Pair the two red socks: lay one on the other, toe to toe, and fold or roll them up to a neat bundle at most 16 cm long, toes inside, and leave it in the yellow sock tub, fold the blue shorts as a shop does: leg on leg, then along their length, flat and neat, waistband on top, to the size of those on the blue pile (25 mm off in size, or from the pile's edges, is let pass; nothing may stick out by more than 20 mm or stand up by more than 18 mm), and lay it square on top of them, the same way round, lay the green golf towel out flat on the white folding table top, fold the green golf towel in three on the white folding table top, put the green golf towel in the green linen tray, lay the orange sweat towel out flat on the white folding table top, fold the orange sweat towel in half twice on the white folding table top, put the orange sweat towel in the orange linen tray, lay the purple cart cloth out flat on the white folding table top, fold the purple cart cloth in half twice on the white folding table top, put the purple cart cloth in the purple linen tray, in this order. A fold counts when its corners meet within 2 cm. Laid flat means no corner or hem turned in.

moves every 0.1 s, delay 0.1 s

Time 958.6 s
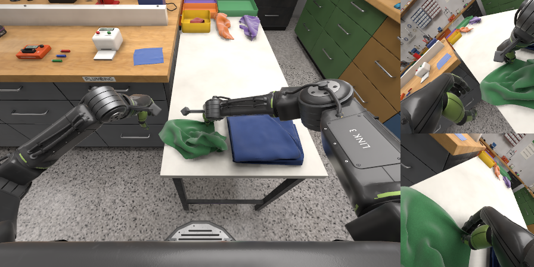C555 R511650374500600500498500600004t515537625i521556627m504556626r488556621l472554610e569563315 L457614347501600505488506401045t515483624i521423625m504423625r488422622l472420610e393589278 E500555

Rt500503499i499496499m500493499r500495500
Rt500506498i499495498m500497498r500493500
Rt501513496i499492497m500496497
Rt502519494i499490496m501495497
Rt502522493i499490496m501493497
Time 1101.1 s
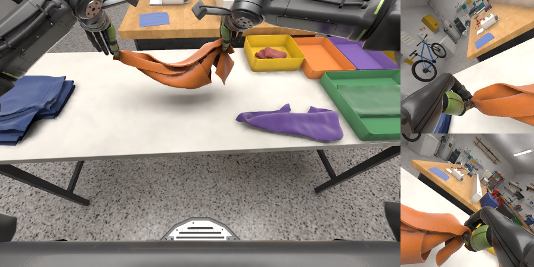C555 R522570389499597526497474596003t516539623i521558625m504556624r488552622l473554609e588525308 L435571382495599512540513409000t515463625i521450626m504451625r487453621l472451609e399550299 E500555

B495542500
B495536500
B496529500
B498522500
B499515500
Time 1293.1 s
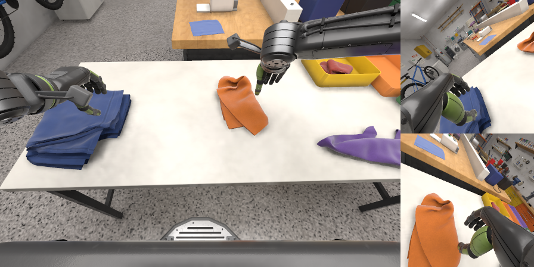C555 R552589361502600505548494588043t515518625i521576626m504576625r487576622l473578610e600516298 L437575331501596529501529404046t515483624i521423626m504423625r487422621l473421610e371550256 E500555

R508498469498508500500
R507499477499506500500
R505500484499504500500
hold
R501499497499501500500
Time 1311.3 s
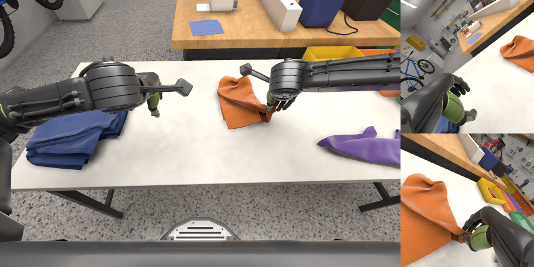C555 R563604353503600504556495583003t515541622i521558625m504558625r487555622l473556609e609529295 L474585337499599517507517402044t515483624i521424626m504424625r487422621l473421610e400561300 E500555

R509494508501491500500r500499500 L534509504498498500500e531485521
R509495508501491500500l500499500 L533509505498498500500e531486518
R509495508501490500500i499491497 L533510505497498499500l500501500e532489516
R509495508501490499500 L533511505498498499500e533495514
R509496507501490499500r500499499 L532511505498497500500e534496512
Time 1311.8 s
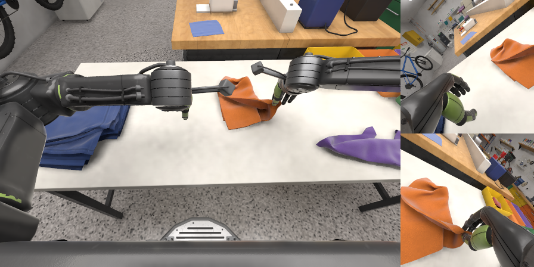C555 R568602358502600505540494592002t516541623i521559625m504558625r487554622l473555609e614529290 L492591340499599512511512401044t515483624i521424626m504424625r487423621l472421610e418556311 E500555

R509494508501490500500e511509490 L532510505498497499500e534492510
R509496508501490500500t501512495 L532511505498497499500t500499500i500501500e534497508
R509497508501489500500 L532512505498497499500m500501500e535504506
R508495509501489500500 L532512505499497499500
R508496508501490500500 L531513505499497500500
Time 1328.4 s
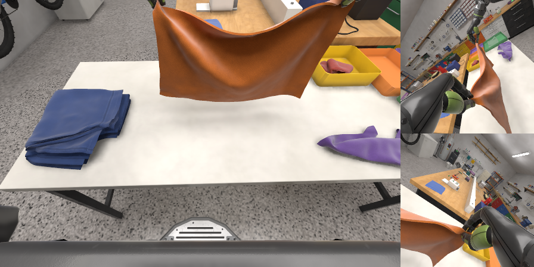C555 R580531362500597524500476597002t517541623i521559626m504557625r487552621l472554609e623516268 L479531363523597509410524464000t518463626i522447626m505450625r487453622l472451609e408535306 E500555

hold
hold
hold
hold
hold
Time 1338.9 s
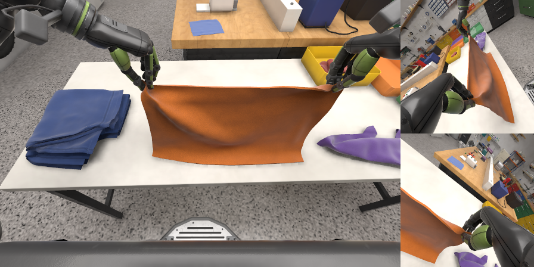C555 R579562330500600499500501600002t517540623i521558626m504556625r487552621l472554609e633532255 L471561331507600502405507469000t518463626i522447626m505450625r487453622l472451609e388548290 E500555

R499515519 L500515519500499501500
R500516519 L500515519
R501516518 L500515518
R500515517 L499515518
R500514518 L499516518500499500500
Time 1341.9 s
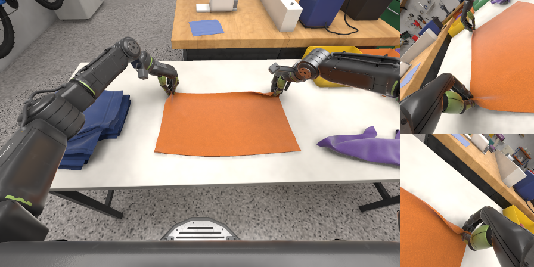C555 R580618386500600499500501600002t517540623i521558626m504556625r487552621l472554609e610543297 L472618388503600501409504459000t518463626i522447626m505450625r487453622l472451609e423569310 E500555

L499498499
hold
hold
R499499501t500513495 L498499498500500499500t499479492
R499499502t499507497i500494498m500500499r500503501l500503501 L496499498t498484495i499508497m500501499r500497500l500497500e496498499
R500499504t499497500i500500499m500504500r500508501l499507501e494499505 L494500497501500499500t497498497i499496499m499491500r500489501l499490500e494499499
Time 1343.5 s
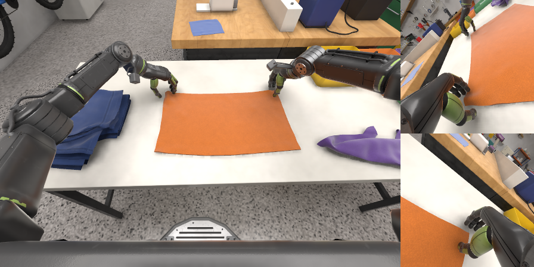C555 R580618392500600500500500600043t515518625i521576625m504576625r487576622l472579610e606544300 L467618386507600503409508459044t515483624i521423626m504424625r487423622l472421610e416570307 E500555

hold
R500497502 L499495499
R500496506 L498491499
R500495507 L497486499
R500493506 L497483499
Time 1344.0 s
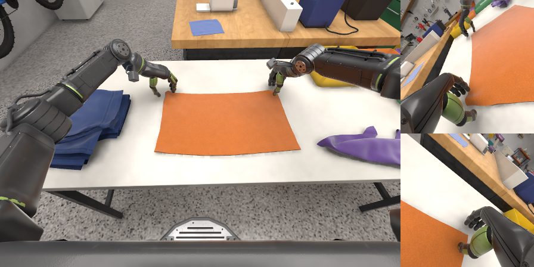C555 R580618394500600500500500600044t515518625i521577625m504576625r487577622l472579610e605544301 L466616386507600503409507459046t515484624i521423626m504423625r487422622l472420610e416570307 E500555

R500489503500499500500 L498480498
R501487501500498500500i500499500l500499499 L499479496500501500500
R501485500501496500500 L499480493500502500500
R500484499501495500500 L499480491500502500500r500501500
R500482498501493500500 L499480490500503499500
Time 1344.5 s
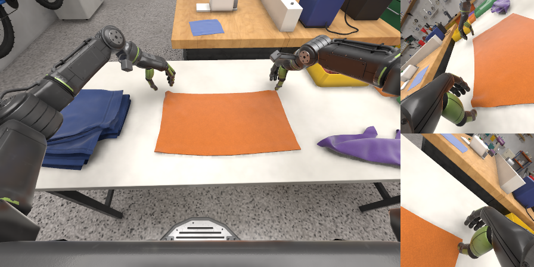C555 R580612396500600501496499600043t515518625i521576625m504576625r487577622l472578609e604543301 L466606384507600503408507460046t515484624i521423626m504423625r487422622l472420610e413566306 E500555

R501480498501492500500 L499480489500503499500t500499501i500501500m500501500l500501499
R501480499501492500500 L499483489500503499500
R500482499502493500500t500501500m500499500r500499500e502495498 L500486489500503499500t500499500
R500487499501495500500 L499490491
R500491499501496501500 L499493493500502500500
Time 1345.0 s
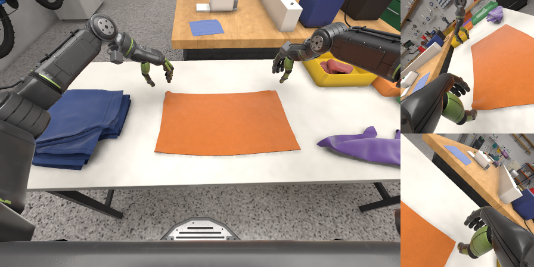C555 R581603396500600503482497598043t515518625i521576625m504576625r487576622l472578609e607541299 L465598379508600503407509465044t515483625i521424626m504424625r487423622l472422609e409564305 E500555

R499495499
R500498499500500500500 L500498498
hold
hold
R499498498 B501500500
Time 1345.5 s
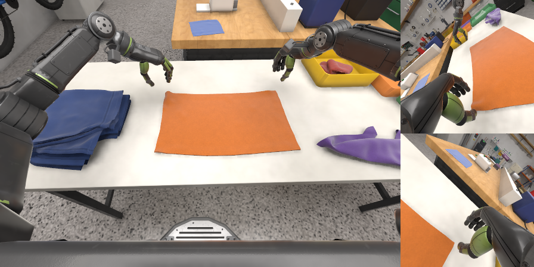C555 R581602396499600503480497598042t515518625i521576625m504575625r487576622l472578609e607541299 L466597378508600503406509467044t515483624i521424626m504424625r487423622l472422609e408563304 E500555

B507499499
B519497498
B531495496
B540493495
B544492494
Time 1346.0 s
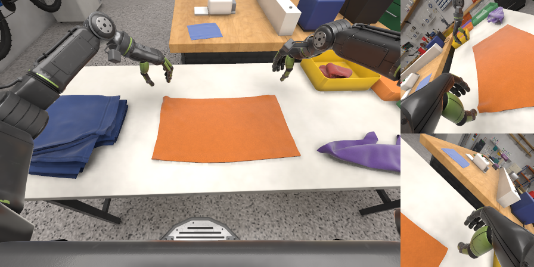C555 R581601397499600504480496598042t515518625i521576625m504575625r487576622l472578609e607541298 L466596379508600503406509467044t515483624i521424626m504424625r487423622l472422609e408563304 E500555

B542493495
B534495496
B523496497
B510498498
hold
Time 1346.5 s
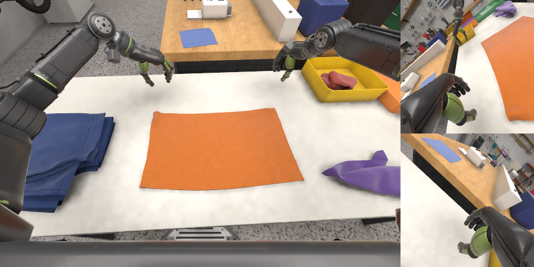C555 R581602395499600503480497598042t515518625i521576625m504575625r487576622l472578609e608540296 L465597377508600503406508467044t515483624i521424626m504424625r487423622l472422609e407563302 E500555

hold
hold
hold
hold
hold
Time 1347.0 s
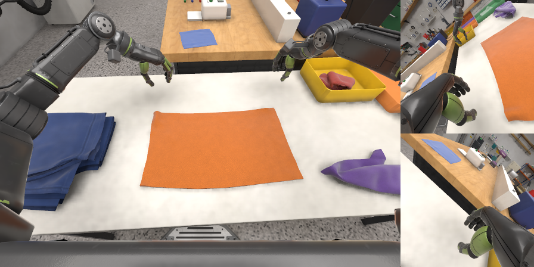C555 R581602396499600503480497598042t515518625i521576625m504575625r487576622l472578609e607541298 L465597378508600503406509467044t515483624i521424626m504424625r487423622l472422609e408563304 E500555

hold
hold
hold
R499499496500496500500 L506499493
R497499492500492500500 L513500486500500501500r500501500
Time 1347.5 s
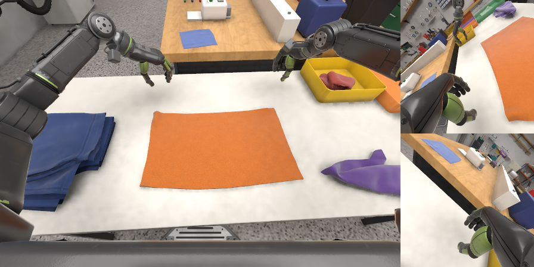C555 R581601396499600503479497598042t515518625i521576625m504575625r487576622l472578609e608541299 L466597378508600503406509467044t515483624i521424626m504424625r487423622l472422609e408563304 E500555

R497499487499489500500 L520500478500501501500
R496498484499486500500 L525500473499501501500t500499500i500501500
R496499483499484499500 L530500469499501502500
R496499483499483499500 L533500468500501502500
R495500483499483500500 L534501468499502501500
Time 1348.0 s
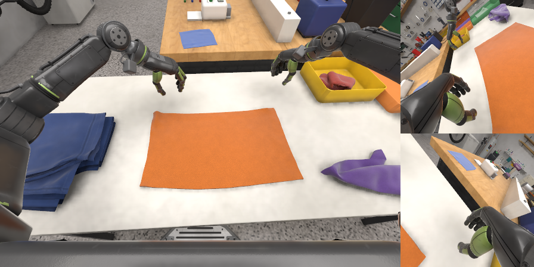C555 R579601389500600502456498590042t515518625i521576625m504575625r487576622l472578609e612543295 L479597365505600502405506468043t515482624i521425626m504424625r487424622l472422609e405565302 E500555

R495500484499484500500 L535502469499502501500
R495500486499485500500 L535500470500502501500e509499506
R496500486499485500500 L535500469500502501500e511498507
R497499487499486500500 L535500470499502501500e515499508
R496499487500487500500 L536500470499502501500
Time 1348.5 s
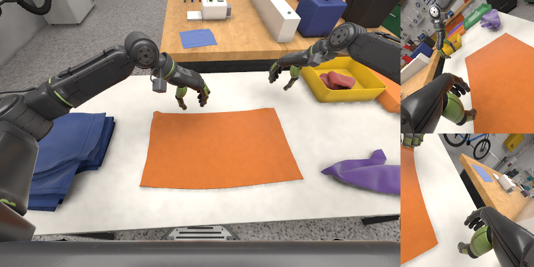C555 R577602380500600500429500571042t515518625i521576625m504575625r487576622l472578609e614547293 L500598347502600501404503472043t515482624i521425626m504424625r487424622l472422609e411565306 E500555

R496501488500487500500 L536500471500503501500
R496500488500488500500 L536500471500503500500
R496500489500488500500 L537500472500503500500
R496500489500488500500 L537501473500503501500
R496500490500489500500 L538500473500503501500
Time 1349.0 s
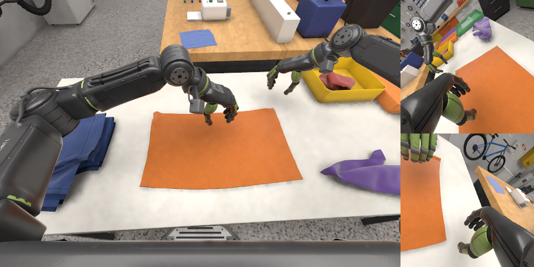C555 R575603375500600500416500554042t515518625i521576625m504575625r487576622l472578609e615549292 L519599333501600501403501476043t515482624i521425626m504424625r487424622l472422609e421566310 E500555

R497500491500489500500 L539500474499503500500
R497501491499488500500e496500504 L539501475500504500500
R497502491499488500500 L538502476500504500500
R497502491500488500500 L538502476500504500500e537498504
R497502491500488500500 L539502477500503500500e538497502
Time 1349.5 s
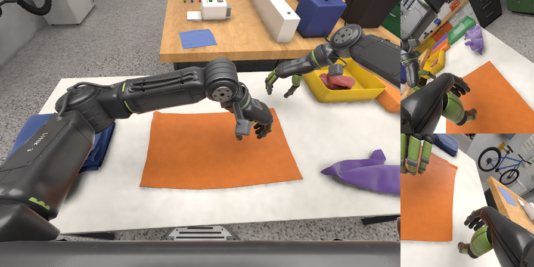C555 R574604370500600500406500534042t515518625i521576625m504575625r487576622l472578609e614549293 L541600320500600500401500483043t515482624i521425626m504424625r487424622l472422609e440567314 E500555

R497504492500487500500 L539505477500503499500e538493500
R497506493500487500500 L539509479501504499500e536483500
R498508493500487499500 L539513481501504499500e537483498
R498510493500487499500 L538515482500504500500e538496494
R498509494500488500500 L534514484500504499500e535506491
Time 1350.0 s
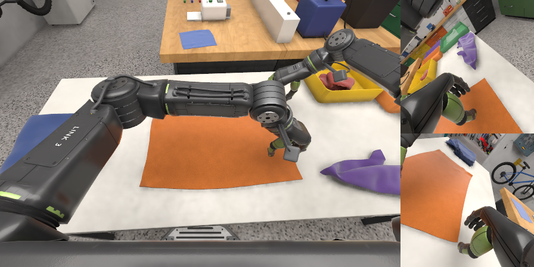C555 R573609367500600500400500510042t515518625i521576625m504575625r487576622l472578609e611552295 L563606309499600500401499490043t515482624i521425626m504424625r487424622l472422609e461561314 E500555

R499508495500490500500 L528513487500503499500
R499504497500492500500 L520509491500502499500
R498503497500495500500 L512506494
R498501498 L505502497
L501500498
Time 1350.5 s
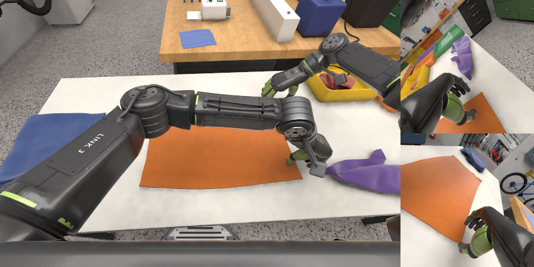C555 R572612365499600500400499495042t515518625i521576625m504575625r487576622l472578609e608554297 L575611303500600500400500494043t515482624i521425626m504424625r487424622l472422609e474563310 E500555

hold
hold
R500500498 L500501499500501500500
R500502497 L500504498
R501504496 L501506497
R501506495500499501500 L501507497501500500500
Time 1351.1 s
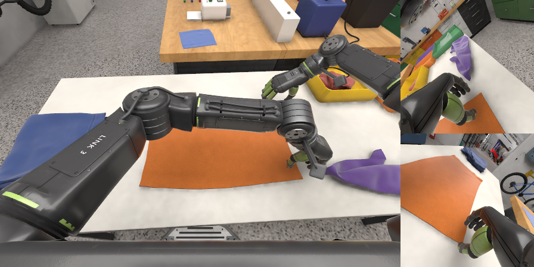C555 R573613365500600500400500495042t515518625i521576625m504575625r487576622l472578609e609554297 L575613303500600499400500495043t515482624i521425626m504424625r487424622l472422609e475564310 E500555

R500508495 L501509497
R500509496 L501510497
R500508497 L500509497
R500507498500501501500 L500507497
R500505498 L500505498
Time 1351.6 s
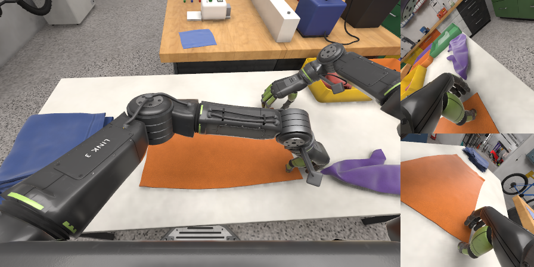C555 R573618363498600500400498495042t515518625i521576625m504575625r487576622l472578609e610557296 L576619302500600500400500495043t515482624i521425626m504424625r487424622l472422609e477567308 E500555

R500502499500500500500 L499503499
R499500499
hold
L499499499
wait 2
R499500499 L499500499
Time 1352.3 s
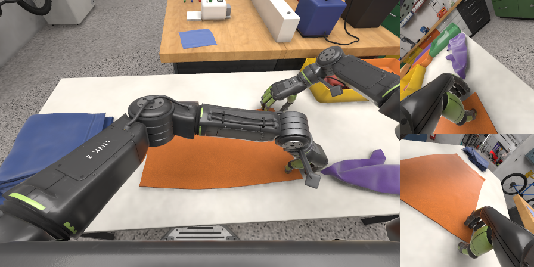C555 R573619363498600500400498495042t515518625i521576625m504575625r487576622l472578609e609558296 L576620302500600500400500495043t515482624i521425626m504424625r487424622l472422609e477568308 E500555

R499501499 L499501499
R499501499 L499501499
R499501499 L499501499
R499501499 L499501499
R499501499 L499501499
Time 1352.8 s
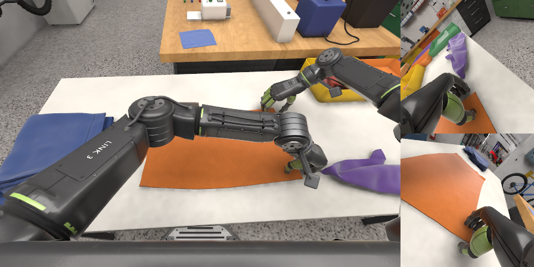C555 R574620363498600500400498495042t515518625i521576625m504575625r487576622l472578609e609558296 L577621302500600500400500495043t515482624i521425626m504424625r487424622l472422609e477569308 E500555

Lt501500500
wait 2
R499501499t500503499i500499500r500494500l500494500 Lt501498500i500502500m500501500r500507500l500507500
R497501499t501508499i500496500m500499500 L497501499t501494499i500504499m500502499
R496501499t500505500i500495500m500496500 L496501499t501496500i500506500m500505500r500505500
R496501499i500495500 L495501499t501496500m500505500
R496501498t500502501i500495500m500496501r500497500l500496500 L496500499i500504500r500503500l501503500
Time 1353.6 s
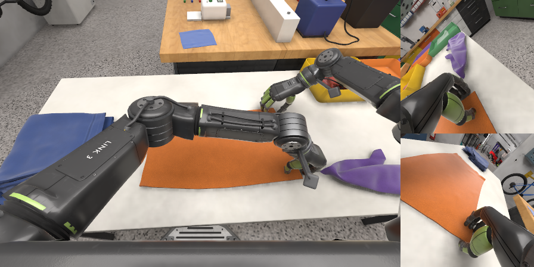C555 R573621363497600500400497495034t515524624i521573625m504573625r487570622l472573609e609559297 L576621302500600500400500495037t514479624i521428625m504426625r487430622l472428609e476569309 E500555

R496501498t500503500i500495500m500496501 L496501499t500498501i500504500m500505500
R497501499t500505500i500495500m500497501r500495500l500495500 L496501499t500498501i500506500m500505500r500506500l500505500
R497501499t500505500i500495500m500496501r500496500l500496500 L495501499t500497501m500505500
R496501499t500505500i500495500m500496500r500494500l500495500 L495501500t501497500i500506500m500505500r500506500l500505500
R496501499t500505500i500495500m500495500l500496500 L495501500t501496500m500505500l500504500
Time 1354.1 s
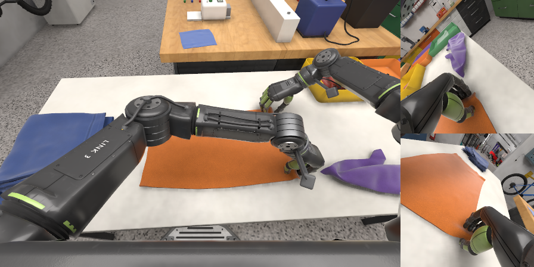C555 R571621363497600500400497495023t515528625i521566625m504566625r487565622l472567609e609559297 L574621302500600500400500495024t514473624i521436626m504434625r487435622l472433609e475569309 E500555

R496501499t500505500i500495500m500495500r500494500l500496500 L496502500t501496500i500506500m500505500r500506500l500504500
R496501498t500505500i500495500l500496500 L496501499m500505500l500504500
R497501498t500505500i500495500m500496501r500494500l501496500 L495501499t500497501i500506500m500505500r500506500l500504500
R497501499t499505500i500495500m500496501r500494500l501496500 L495501499t500497501i500506500m500505500r500506499l500504500
Rt499505500i500494500m500496501r500494500l500496500 Lt500497501i500506500m500505500r500506499l500504500
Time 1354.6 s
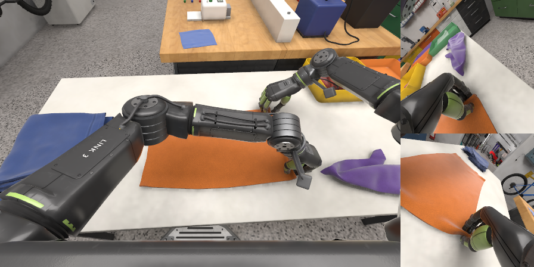C555 R569621363497600500400497495009t516535625i521559626m504559625r487558622l472561609e609559297 L573621302500600500400500495010t515467624i521443626m504441625r487443622l472439609e473569310 E500555

Rt499506500i500494500m500495500r500494500l500496500 Lt501496500i500507499m500505500r500506500l500504500
Rt500507499i500493499m500494499r500494500l500496500 L498502500t501495500i500508498m500505500r500505500l501504500
Ri500492498m500494499r500495499l500496500 Lt501494500m500506500r500505500l501504500
Ri500495499m500498499l500493500 Lt501498500i500504499m500507500l500504500
Rt500513496i499493498m500497498 Lt501496499i499505499m500503499l500506500
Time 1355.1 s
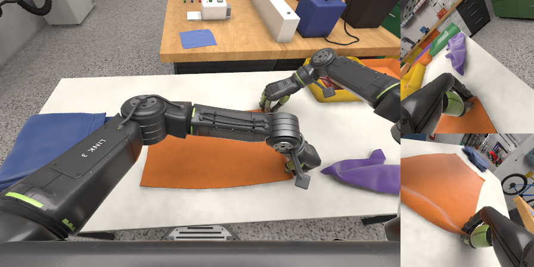C555 R569620363497600500400497495003t516536626i521554626m504555626r487549622l472555609e609559297 L572620302500600500400500495003t514464625i521447627m504446627r487451622l473445609e473569310 E500555

Rt501518494i499491496m500496497 Lt501490497i499509497m501505497
Rt501520493i499490496m500495498 Lt502484495i499512496m501505496
Lt502481494i499513495m501506496
Lm500506497
hold
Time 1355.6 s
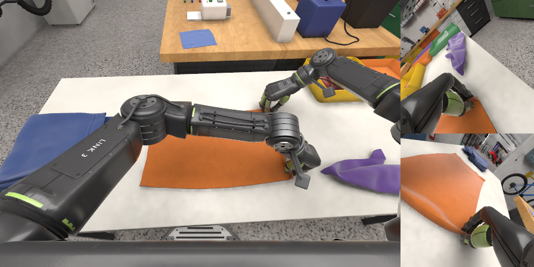C555 R569620363498600500400498495002t516538626i522554626m504555626r487547621l472549609e609559297 L572620302500600500400500495001t515463625i522447626m504447626r487452622l472451609e473569310 E500555

hold
R498498498 L498498499
R497492498500500499500 L497492499
R495484499 L495485499
R493478499500500498500 L493479498
R492476498 L492476498
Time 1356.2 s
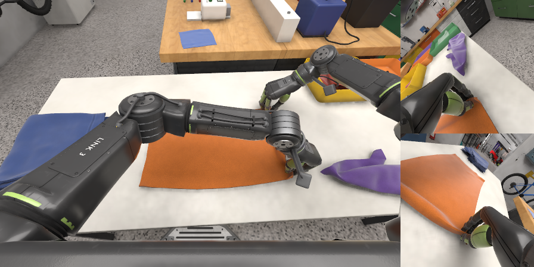C555 R568617363498600500400498495002t516538626i522554626m504555626r487547621l472549609e609557296 L571617301500600500400500495001t514463625i522447626m503447627r487452622l472451609e471567310 E500555

R491476498 L491476498
R491477499 L490477499
R490478499 L489477499500500499500
R487478498e498489503 L487478499e488487505
R484479498e497488503 L484479499500500499500e486481506
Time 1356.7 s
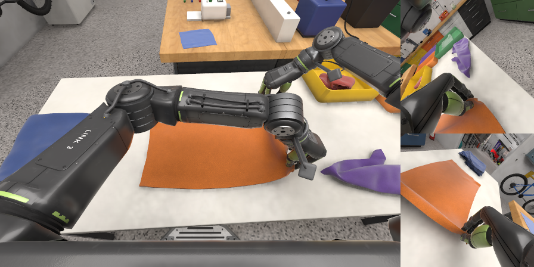C555 R564605362500600500400500495002t516538625i522554626m504556626r487547621l472549609e609553297 L566605301501600500400501495001t514463625i522447626m503447627r487452622l472451609e467562313 E500555

R482479498 L483480498500500498500e482478507
R481481497 L482481497e483483505
R483482498 L483483497500500498500e484489503
R485485499 L485486498e484488503
R489492498 L488492499499500499500e489491502
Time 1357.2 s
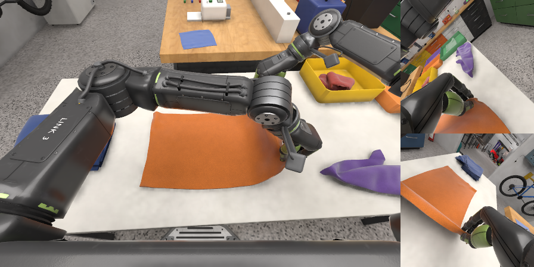C555 R555596362500600500400500495002t516538625i522554627m504556626r487547621l472549609e608548298 L558596301504600501400504495001t514463625i522447626m503447627r487452622l472451609e458554316 E500555

R492493498 L492493498
L496494499
hold
hold
hold
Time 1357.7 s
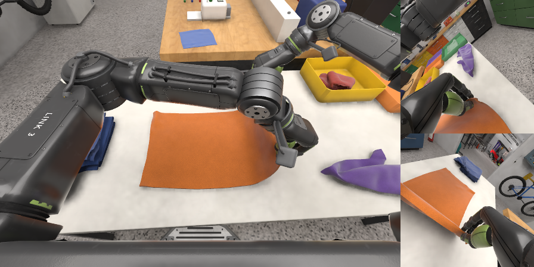C555 R552592362500600500400500495002t516538625i522554627m504556627r487547621l472549609e607546299 L555592301505600500400505495001t514463625i522447626m503447627r487452622l472451609e454549317 E500555

hold
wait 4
R493495498 L493496498501500499500
R487492498500500499500 L486492498501500498500
R479488498 L479488498500500498500
R474487497500500499500 L474487497500500498500
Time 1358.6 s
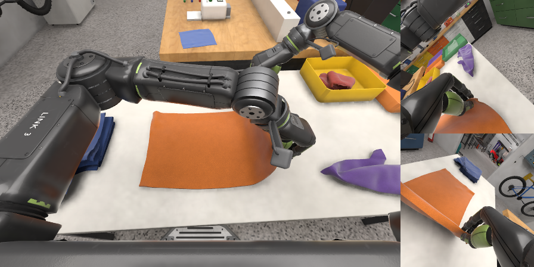C555 R549591361500600500400500495002t516538625i522555627m504556627r487547621l472549609e606545300 L552591300506600501400506495001t514463625i522447626m503447627r487452622l472451609e450549317 E500555

R471486497e489490507 L471487496500500497500
R471487497501500499500 L469488496500500497500
R469489497501500498500 L468490496500500497500
R469492496 L468494497500500497500
R468494497500500499500 L469496497500500497500
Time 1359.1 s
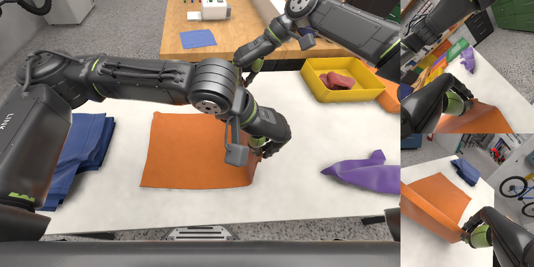C555 R534585360503600500400503495002t516538625i522554627m504556627r487547621l472549609e600541304 L537585299511599501401512495001t514463625i522447626m503447627r487452622l472451609e434549316 E500555

R468497497500500499500 L468498497500500497500
R468500497500500498500 L467500497500500497500
R467502497e478495510 L467502497500500497500
R467503497501500499500 L467504497500500497500e461507481
R468504496501500498500 L467505497500500497500e460506477
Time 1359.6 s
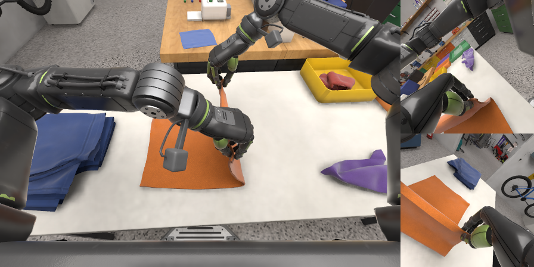C555 R515584359506600500400506495002t516538625i522554627m504556627r487547621l472549609e587538310 L518584298518598501402519495001t514463625i522447626m503447627r487452622l472451609e409553307 E500555

R469505497 L468506497500501497500e462507474
R469506498500500499500 L469507497501501497500e463507472
R470509497500500498500 L470508497500500497500
R471507496 L471508497500500497500
R472509497501500499500 L472510497500500497500
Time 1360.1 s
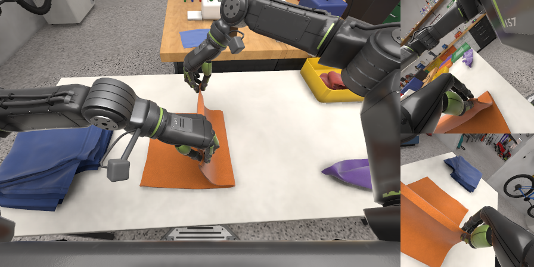C555 R500587358509600500401509494002t516538625i522554627m504556627r487547621l472549609e577538314 L503587297524597502403524495001t514463625i522447626m503447627r487452622l472451609e393556294 E500555

R474514497501501498500 L473513497500500498500
R475517498 L473517498500500498500
R475519498500500499500 L474520498500500498500
R476521498500499498500e473507502 L476522498500500498500
R477521498 L476522498500500498500
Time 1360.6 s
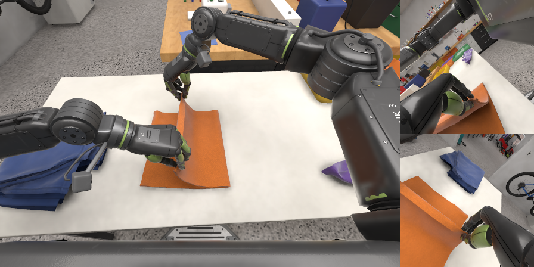C555 R486596357512599500401512495002t516538625i522554627m504556627r487547621l472549609e564542317 L488596296529596502404529495001t514463625i522447626m503447627r487452622l472451609e379559275 E500555

R478521497501500499500 L477522497
R479522497501501499500 L480522497
R482520498500500499500 L483520498
R486517498500500499500e480517498 L486517498
R491512498 L491513498
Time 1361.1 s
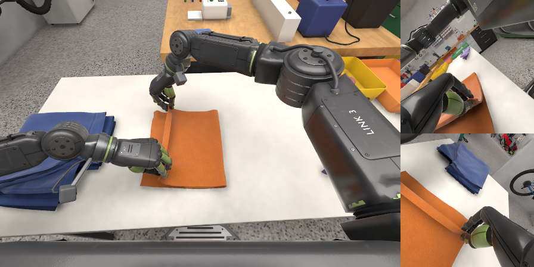C555 R474608357515599501401515495002t516538625i522554627m504556627r487547621l472549609e551548317 L476608295531595502405531495001t514463625i522447626m503447627r487452622l472451609e373559260 E500555

R495508498 L495508499
R499505499 L498504498
hold
L501499499
hold
